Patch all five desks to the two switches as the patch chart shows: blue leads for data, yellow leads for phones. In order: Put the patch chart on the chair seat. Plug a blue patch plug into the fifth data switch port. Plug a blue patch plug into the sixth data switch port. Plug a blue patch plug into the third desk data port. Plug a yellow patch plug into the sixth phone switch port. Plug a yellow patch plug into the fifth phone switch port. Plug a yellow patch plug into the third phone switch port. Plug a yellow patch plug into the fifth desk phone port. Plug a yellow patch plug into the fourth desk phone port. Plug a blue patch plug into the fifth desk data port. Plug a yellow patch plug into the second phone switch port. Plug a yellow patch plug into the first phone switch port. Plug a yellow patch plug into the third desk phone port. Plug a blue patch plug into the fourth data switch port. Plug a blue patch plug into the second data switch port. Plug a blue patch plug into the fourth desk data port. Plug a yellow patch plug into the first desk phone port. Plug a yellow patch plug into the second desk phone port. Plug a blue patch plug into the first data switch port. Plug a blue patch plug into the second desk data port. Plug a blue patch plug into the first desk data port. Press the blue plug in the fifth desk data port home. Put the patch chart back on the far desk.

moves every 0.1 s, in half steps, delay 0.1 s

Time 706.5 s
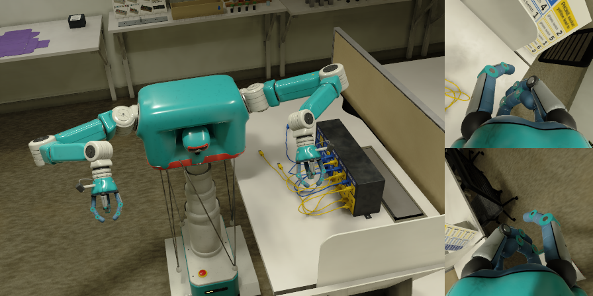C536 R390752510511577437486564575000t500518595i519500623m500484567r482500623e323731579 L556753540511577437514436424000t500482595i518500623m500516567r482500623e589706635

B502462490
R500496502 L500498502 B513461495
L498500498500498498500 B527461513
R507502491 B538462522
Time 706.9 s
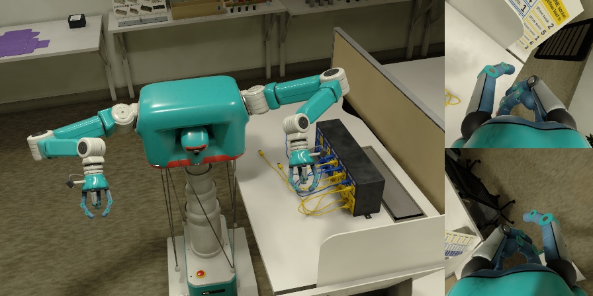C536 R381751513507576436491565576000t500518596i519500623m500484567r482500623e320731584 L549752532507576436509435424000t500482596i518500623m500516567r482500623e588706623

B546463522
L500494502 B555464523
B561465523
B565466523
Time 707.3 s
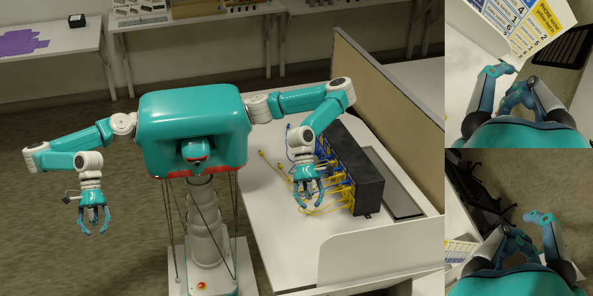C536 R384752493507576436491564576000t500518595i519500623m500484567r482500623e322731565 L551753512508576436509435424000t500482595i518500623m500516567r482500623e590706604

B567468523
B566469523
B562470523
B557471523
